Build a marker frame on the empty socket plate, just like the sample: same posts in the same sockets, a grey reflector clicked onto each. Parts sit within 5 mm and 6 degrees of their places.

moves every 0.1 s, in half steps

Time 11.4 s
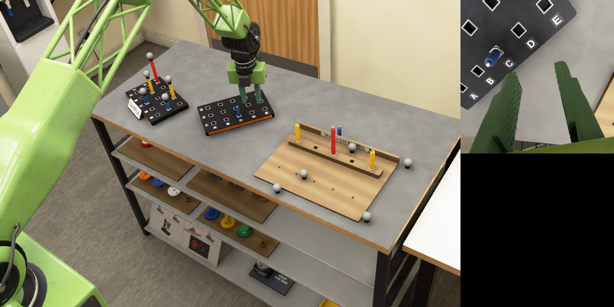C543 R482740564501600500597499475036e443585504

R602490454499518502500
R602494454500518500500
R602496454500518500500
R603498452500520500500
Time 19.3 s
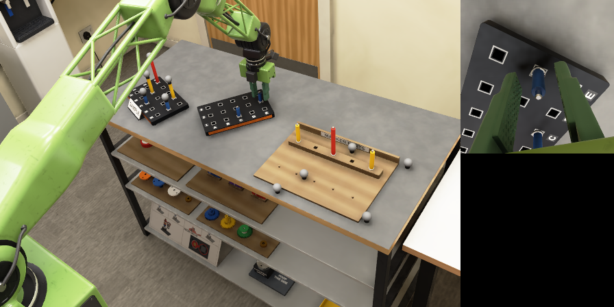C543 R486754589500600500582500443036e445613514

R500490500
R500476500
R501460496
R505442486500498500500
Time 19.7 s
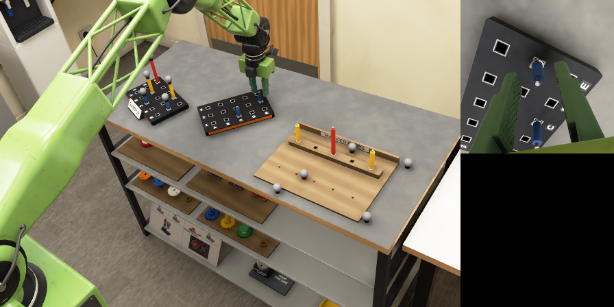C543 R486748588500600500583500444036e444609513

R515436466500496500500
R528444439500496500500
R538460419500494500500
R543470410499494502500
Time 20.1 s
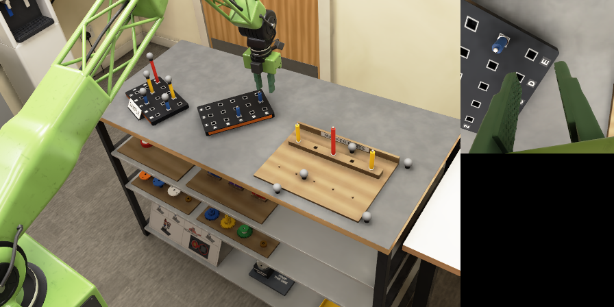C543 R492738574500600501585500447036e448595505

R542474407499494502500
R544478408500496500500
R542480407498496499500
R542482407498494499500
